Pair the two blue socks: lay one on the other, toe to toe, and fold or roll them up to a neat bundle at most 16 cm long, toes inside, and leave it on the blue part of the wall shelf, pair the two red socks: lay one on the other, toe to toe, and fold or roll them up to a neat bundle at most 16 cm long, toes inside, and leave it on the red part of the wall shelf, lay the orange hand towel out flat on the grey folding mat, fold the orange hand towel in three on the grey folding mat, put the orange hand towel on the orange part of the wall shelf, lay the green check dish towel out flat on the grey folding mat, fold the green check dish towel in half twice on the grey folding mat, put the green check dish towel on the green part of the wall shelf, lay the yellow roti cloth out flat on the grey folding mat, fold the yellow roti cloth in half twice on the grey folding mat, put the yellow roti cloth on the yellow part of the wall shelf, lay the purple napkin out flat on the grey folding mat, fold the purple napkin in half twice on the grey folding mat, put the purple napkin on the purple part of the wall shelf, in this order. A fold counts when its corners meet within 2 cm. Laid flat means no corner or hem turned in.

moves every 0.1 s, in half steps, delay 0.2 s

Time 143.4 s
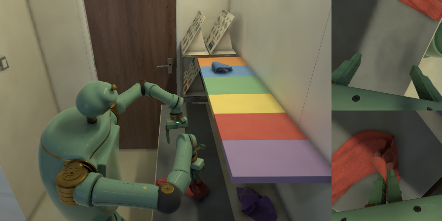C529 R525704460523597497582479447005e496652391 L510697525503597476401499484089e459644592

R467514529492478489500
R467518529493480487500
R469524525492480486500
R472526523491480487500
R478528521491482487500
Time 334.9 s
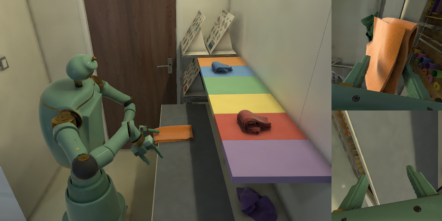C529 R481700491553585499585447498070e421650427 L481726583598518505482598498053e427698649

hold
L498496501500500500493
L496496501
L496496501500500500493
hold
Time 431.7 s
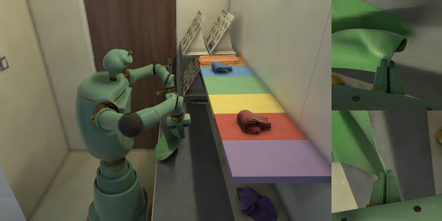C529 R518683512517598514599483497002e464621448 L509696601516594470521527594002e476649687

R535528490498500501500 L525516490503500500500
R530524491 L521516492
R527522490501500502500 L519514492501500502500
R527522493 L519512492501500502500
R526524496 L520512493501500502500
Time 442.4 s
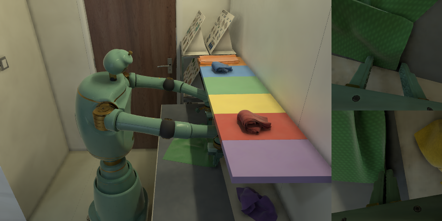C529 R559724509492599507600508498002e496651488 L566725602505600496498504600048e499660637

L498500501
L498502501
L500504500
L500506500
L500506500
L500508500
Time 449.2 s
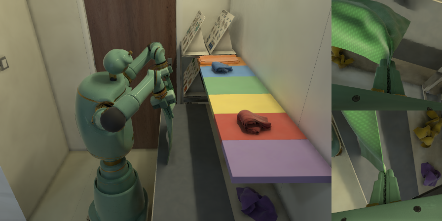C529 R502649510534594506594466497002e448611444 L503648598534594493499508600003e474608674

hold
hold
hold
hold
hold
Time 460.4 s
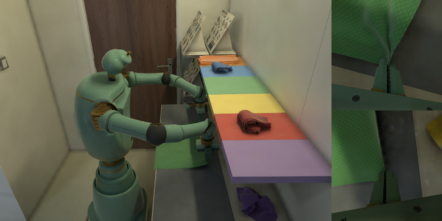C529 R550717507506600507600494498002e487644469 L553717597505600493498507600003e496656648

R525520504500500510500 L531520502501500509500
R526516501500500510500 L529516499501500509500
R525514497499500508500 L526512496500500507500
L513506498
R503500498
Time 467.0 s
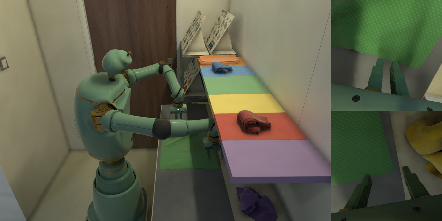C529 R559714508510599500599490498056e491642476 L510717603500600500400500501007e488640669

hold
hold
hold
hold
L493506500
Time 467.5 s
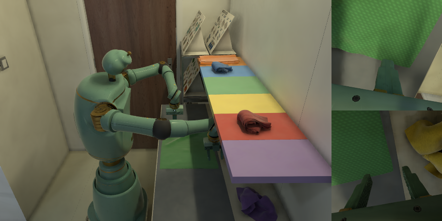C529 R559714508510599500599490498056e491642476 L508718603500600500400500501000e488641669

L486516501
L483518500
L483516500
L484516502
L484516502
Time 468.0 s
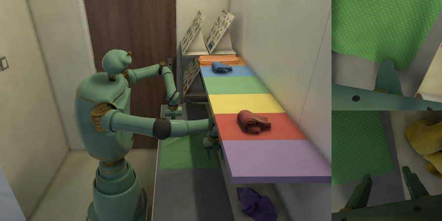C529 R559714508511599500599490498056e491642476 L505721603500600500400500501000e488643670

L486518501
L487518499
L490510500
hold
hold
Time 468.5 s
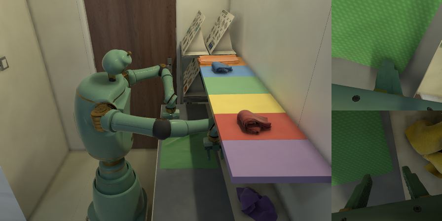C529 R559714508510599500599490498056e491642476 L501726603500600500400500501000e488646670

L500500500
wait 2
L499500498
L499502498
hold
L498504501
hold
L493502500
L487502502
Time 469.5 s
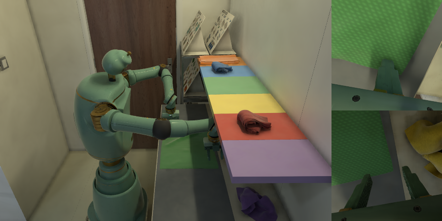C529 R559714508511599500599489498056e491642476 L501726603500600500400500501000e488646670

L484502504
L484502504
L484502502
L484502502
L485502503
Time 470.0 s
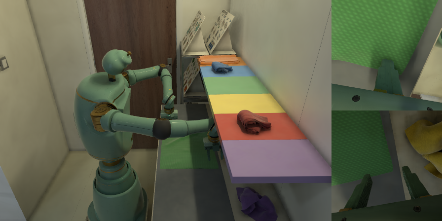C529 R559714508511599500599489498056e491642476 L498726604500600500400500501000e487646671

L485502503
L490502503
hold
hold
L500482503
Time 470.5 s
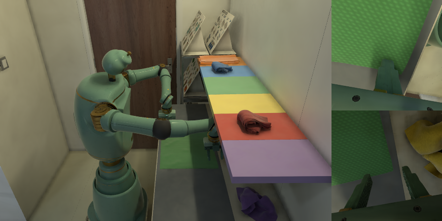C529 R559714508511599500599489498056e491642476 L495726604500600500400500501000e487646671

L506464501
L524458500
L544462503
L557472501
R498500501 L564484496
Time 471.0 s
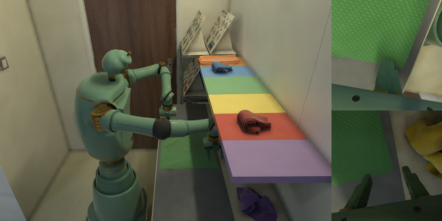C529 R559714508511599500599489498056e491642476 L501718604500600500400500501000e486641672

L569492497500500497500
L573496499501500494500
L576498500
L576498500499500496500
L576500500498500494500
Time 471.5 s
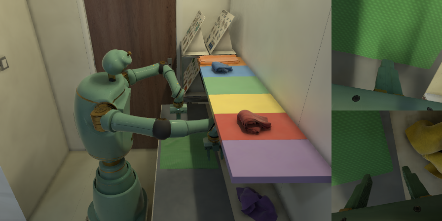C529 R559714508511599500599489498056e491642476 L520716604501600500400501502000e489641667

L574500501
L572498500
L568500498502500496500
L564504496
L562504497
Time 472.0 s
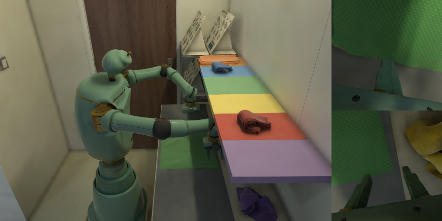C529 R559714508511599500599489498056e491642476 L539716604503600500400503502000e494645658

L556506499
L547508501
L528506502
hold
L500498500
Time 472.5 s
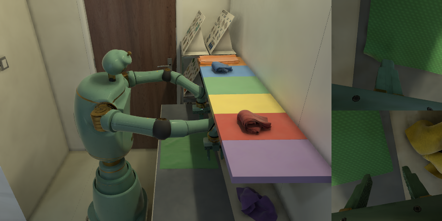C529 R559714508511599500599489498056e491642476 L554718604504600500400504502000e497649649

hold
L500498500500500500508
R500502500500500503500 L506500501
R499506498 L510500500500500503512
R499506498499500506500 L512500499
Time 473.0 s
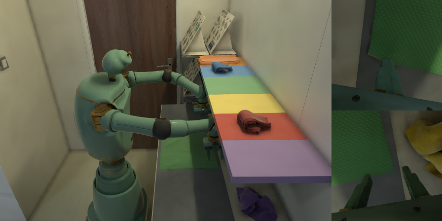C529 R559714508510599500599490498056e491643476 L555717604504600500400504502006e497649648

R499506498500500507495 L512500499500500503509
R500508500500500507500 L512502499501500504500
R499510498500500507500 L512504499501500504510
R499510498500500507500 L510506497500500503500
R499510498500500507497 L507504500500500503507
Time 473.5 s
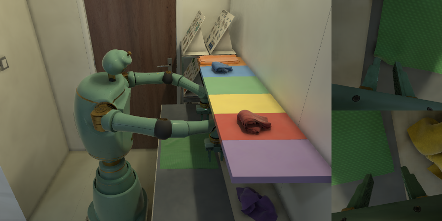C529 R559717507504600500600496498051e493645480 L559718603500600500400500502034e498651642

R500510500499500506500 L504504499501500504500
R500512500499500506500 L504508499
R500512497 L503512498
R499512498 L502512499500500500507
R500512500 L502512499
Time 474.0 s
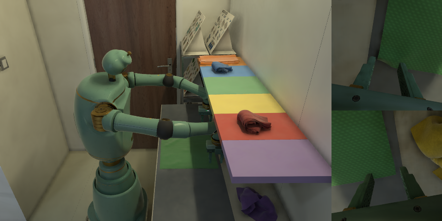C529 R559720507498600500600502498048e494649484 L561720603497600500400497502041e499653637

R502512499 L500514500
R500512497 L498514501
R499510498 L498512501
R497510500 L498510501
R498510501 L500508500
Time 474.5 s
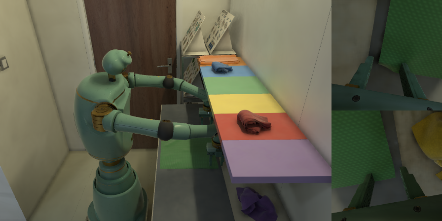C529 R560724507498600500600502498048e494651485 L561724603497600500400497502048e499656635

hold
hold
L498498501
hold
R500500500
R500502500 L500502500
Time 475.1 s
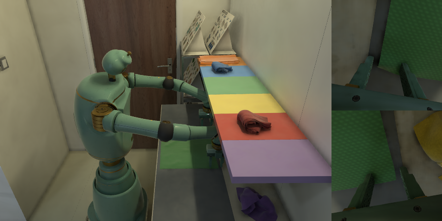C529 R560725507498600500600502498048e494652485 L561726603497600500400497502048e499656635

R497504500 L500504500
R497506500 L497506500
R498506501 L497508500
R500508500
hold
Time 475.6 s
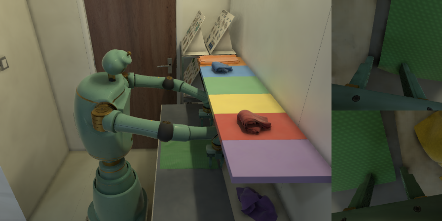C529 R560726507498600500600502498048e494653486 L561726603497600500400497502048e499657635

hold
R498508501500500500494 L497508500500500500494
R497508500
R494508499 L496506501500500500494
R493508500499500498494 L493506500
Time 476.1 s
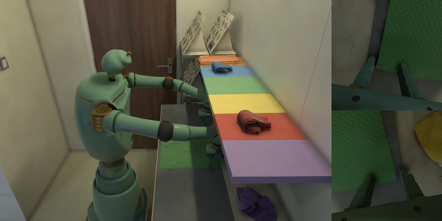C529 R559726507498600500600502498042e494653486 L561726603497600500400497501042e499657635

R493506500 L493508500500500500494
R494506499500500500494 L493508500
R494508499 L494506502500500500494
R494506499500500500494 L493506500
R493506500 L494506502500500500494
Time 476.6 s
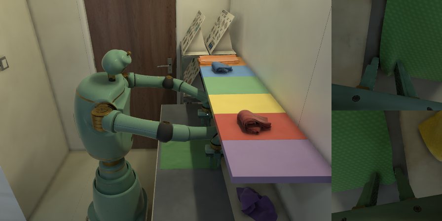C529 R558726507498600500600502497029e494652483 L559726603497600500400497502023e499656637

R493508500500500500494 L493506500
R493506500 L494508502500500500494
R493508497500500500494 L494506502
R493508500 L494506502500500500497
R493508500500498500495 L493506500
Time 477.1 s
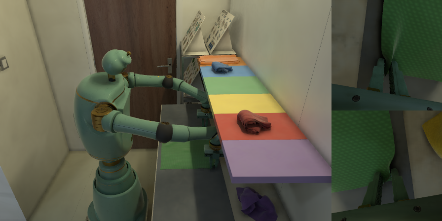C529 R556726507498600500600502497014e493651481 L558726603497600500400497502011e498656640

R492508499 L493508500500500500497
R492508499 L493506500
R492508499 L493506500
R494508499498500501496
hold
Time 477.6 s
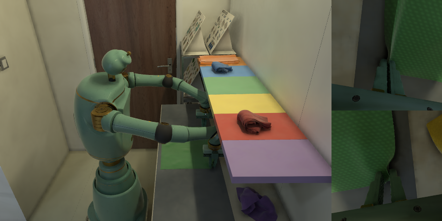C529 R555726507499600500600501498013e492651479 L556726603497600500400497502002e498656642

R497506500500500500504
L498508501
hold
R499508498498500501504
hold
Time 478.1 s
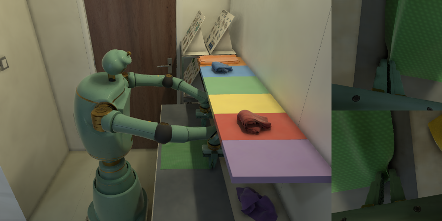C529 R555726507499600500600501498011e492650479 L556726603497600500400497502002e498656642

hold
R498508501500500500500
R497506500 L498506501
R497500500500500497500 L497500500500500497500
R496492501501500494500 L497492500501500494500
R493484500500500493504 L497482500500500493500
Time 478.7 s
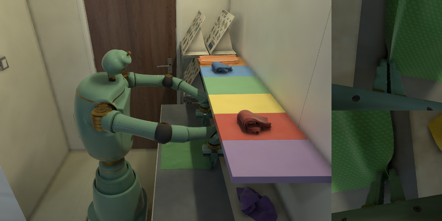C529 R555726507499600500600501498010e492650478 L556726603498600500400498502002e498655643

R492478499500500493500 L497476500501500492500
R493476500499502491504 L494476499500500490500
R493476500500500490504 L496476501500498490500
R492474499500500490504 L494476502500500490500
R492472499500500490500 L493474500500500490500
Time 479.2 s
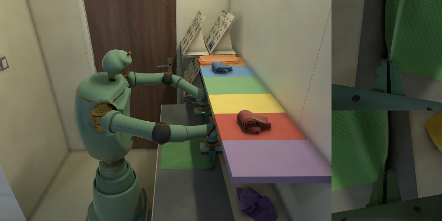C529 R553721507507600499600493497002e489645472 L555721603506600500400506501002e497651649

R490476500500500490500 L490476500500500490500
R488476501500500490500 L488478501500500490500
R487478502500500490500 L487476502499500488500
R487482499499500488500e486480481 L483476500499500488500
R486484501499500488500 L483478500500500490500
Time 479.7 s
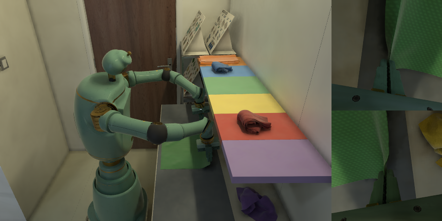C529 R551714507517599500599483497002e485641465 L553714603516599500401516501002e495647656

R486484501500500490500 L484482499499500491500e492482516
R484486499501500492500 L484484499499500491500
R484486502501500492500 L484486502500500493500
hold
R497498502
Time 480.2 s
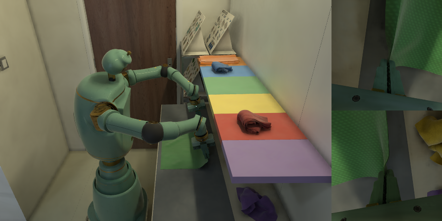C529 R546709507527596500596473497002e481637460 L548709603526597500403526501002e492642661

L500500500
hold
hold
hold
hold
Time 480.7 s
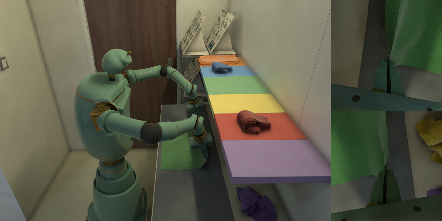C529 R546709507528596500596472497002e480636460 L548709603526597500403526501002e492642661

L498500501500500497500 B499500500
B491500500
B477500500
B463500500
B453500499
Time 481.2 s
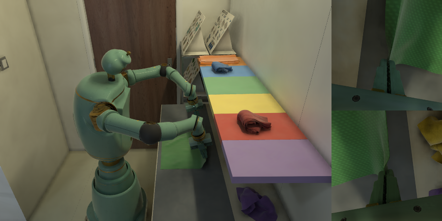C529 R542710507527596500596473497002e476636460 L544710603527596500404527501002e487642662

B449500499
B451500500
B458500500
B471500499
B486500499
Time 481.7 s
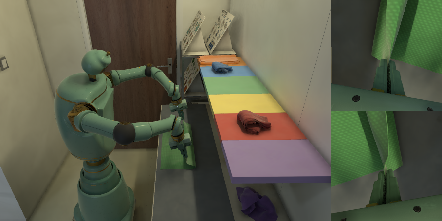C529 R515709507528596500596472497002e450636460 L517709604527596500404527501002e462642662

hold
hold
hold
L494494499500500500500
hold
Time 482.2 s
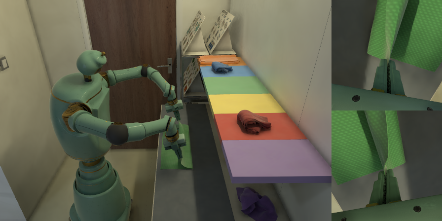C529 R512709507527596500596473497002e446636460 L514709603527596500404527501002e458642662

hold
hold
hold
R493500500500500493500 L494502502500500493500
R490504500498500484500 L490506503501500484500
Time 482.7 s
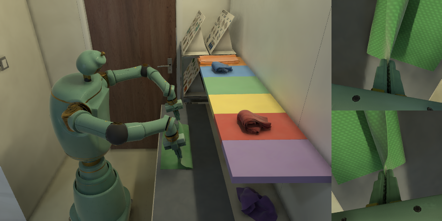C529 R512709507528596500596472497002e446636460 L514709603527596500404527501002e458642662

R487504499498500480500 L486508505500500480500
R487504499499500478500 L484508504499500478500
R484508499501498477500 L484512504498500477500
R483510500500498476500 L482514503500500476500
R483512500498500477500 L484512502500500476500
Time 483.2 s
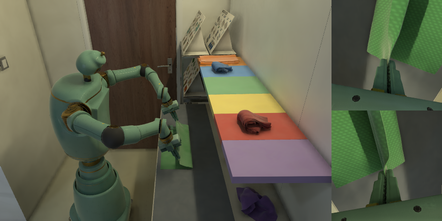C529 R509711507545589499589455498002e441638454 L511711604544590499410544501002e455644668

R483514500498500477500 L484514502498500477500
R482516498498500477500 L484516502499500478500
R483516497499500478504 L483514500500500480500
R484516499500500480500 L484514502500500480500
R483516500499500481500 L487516502500500480500
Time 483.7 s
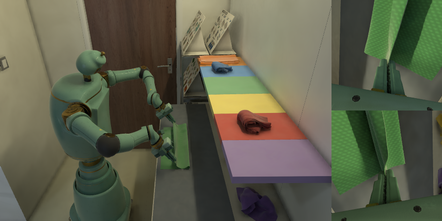C529 R504716507565576498576435499002e437645449 L506716604564577499423564501002e453650671

R486516501500500483500 L487516499500500483500
R488514501499500486500 L487514499499500486500
R493508500499500491500
L496502501500500497500
hold
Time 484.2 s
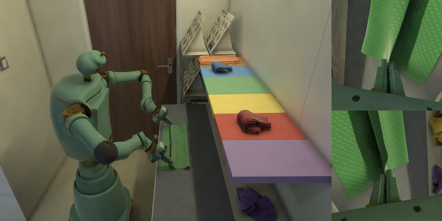C529 R501719507573568498568427499002e435652448 L503719604572569498431573501002e452657672

hold
hold
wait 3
R494502499500500497500 L494500499500500497500
R488504501 L489502498499500496500
R483506500501500494500 L483504500499500496500
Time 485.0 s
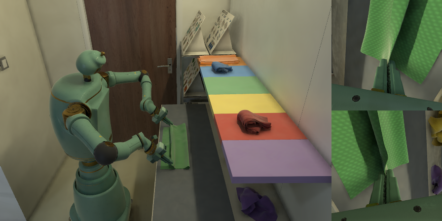C529 R501719507574567498567426499002e435652448 L503719604573568499432573501002e452657672

R483504500500500493500 L481506501501500494500
R483504500501500494500 L481506501500500493500
R481504501499500496500e497504500 L484506502500500493500
R481502501499500496500 L482506503
R484502502499500496500 L481504501499500496500
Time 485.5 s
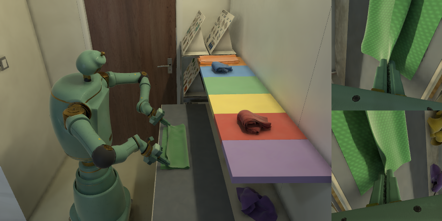C529 R495721507577563499563423499002e433655446 L498721604577564498436577501002e450661673

R483504500499500496500 L483504500e500506500
R484504499 L486502501500500497500
R492502499500500497500
hold
hold
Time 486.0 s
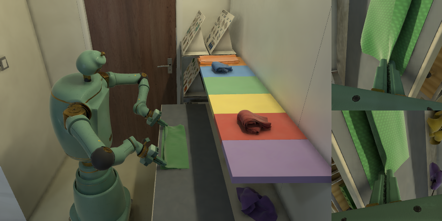C529 R492722507579561499561421499002e431657446 L494722605578562498438578501002e450663673

hold
hold
hold
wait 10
R503494500500502500515 L503494500500500500514
R504488499500500500530 L507488503500500500529
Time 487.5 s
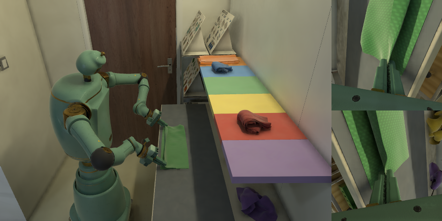C529 R492722507579561499561421499002e431657446 L494722605578562498438578501002e450662673

R506486501500500503500 L507486503501500502500
R506486501499500506510 L506486501501500504510
R503486500500500507500 L503486500499500506500
R496488501501500509500 L494488499499500508500
R486490501500500510500 L483492500500500510500
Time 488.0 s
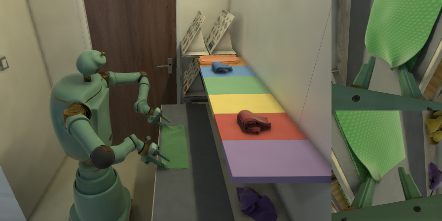C529 R493718507576565498565424499042e432654445 L496718605576565498435576501041e450659674

R476496500500500510503 L475494503501500512503
R471494501500500510500 L472494503501500512500
R474490501500500510500 L474490501500500510500
R478490501501500512500e498480497 L478488501500500510500
R486488501501500512500 L483488500501500509500
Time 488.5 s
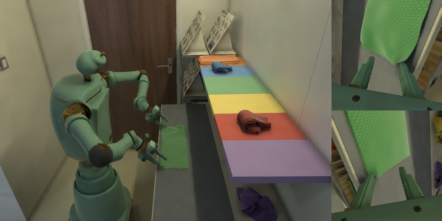C529 R488717508571571498571429499045e430651444 L490716605570572498428570501044e450657675

R490486500500500510500 L492488499501500512500
R494484499499500513500 L498486497499500513500
R498484497499500513500 L499484498501498512500
R499482498501500512500 L499484498501500512500
R502482499501500512500 L502482499501500512500
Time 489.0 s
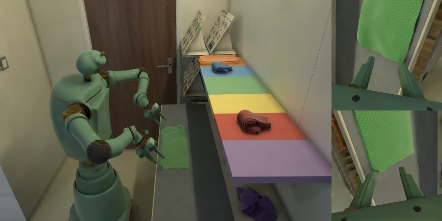C529 R485713507562578499578438499045e430646443 L488713605561579499421561501044e450652675

R503480500500500510500 L503480500501500512500
R504482499500500510500 L504480499500500510500e502474499
R504484499500500510500 L506482501499500508500
R503490500 L503488500
hold
